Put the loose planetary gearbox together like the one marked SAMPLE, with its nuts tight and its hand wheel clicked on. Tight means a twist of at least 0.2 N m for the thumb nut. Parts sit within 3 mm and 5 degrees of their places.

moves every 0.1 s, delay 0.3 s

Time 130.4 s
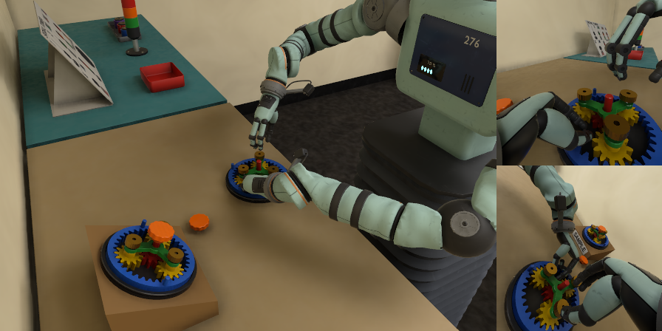C537 R509630452493599489450487414035t513515604i518563605m504563605e545599547 L506650432510573568599500486000t514470605i513452605m505463562e587610359

L501507500t496500500
L501508500m500500501
Lt495500499i499499500
Lt494500499
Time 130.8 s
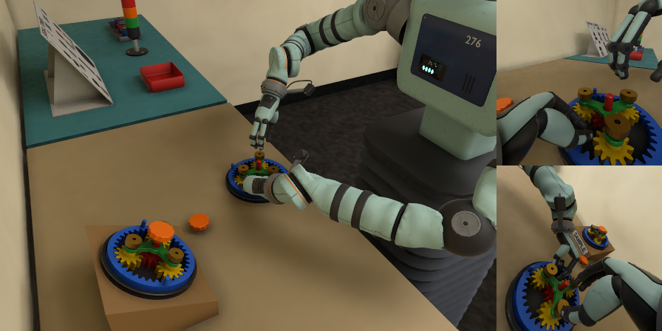C537 R510630452493599490450487414035t513515604i518563605m504563605e545599547 L506650432510573568599500486000t515469605i514452605m505463562e587610359

hold
Lt493499500
R500499499500499500500 Lt497495499i500504499m500500499
R500499500500496500500 L502509500t499488496i502510496m500500498
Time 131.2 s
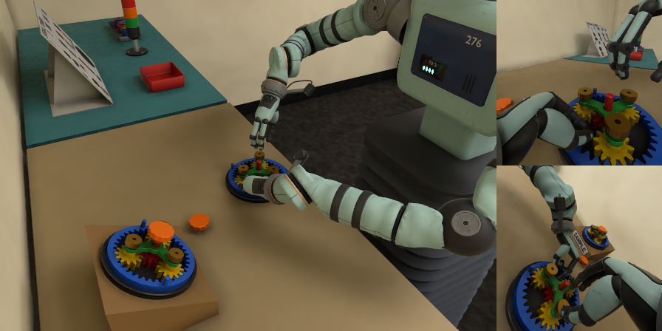C537 R510630452493599489450487414035t513515604i518563605m504563605e545599547 L506650432509573568599501486000t515470604i514452605m505464562e587610359

R499499500500490500500 Lt500483493i503516493m500500497
R499499500500477500500 Lt499488495i501512495
R499498500501465500500e483478500 Lt497505502i496495502m501500502
R497498501501456499500 Li495495502
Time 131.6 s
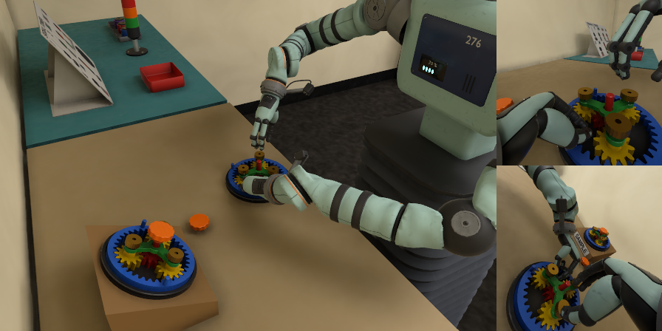C537 R510630452494599489457487411035t513515604i518563605m504563605e544597548 L506651432509573568599501486000t515464603i517457604m504463561e587610359

R496498501500451499500e477496480 L502509500
R496497500499449499500e474503471 Lt497506501i499495501
R498498499499448499500 L502509500t496506501m500499502
R498498499500448499500 Lt496507502i499493502
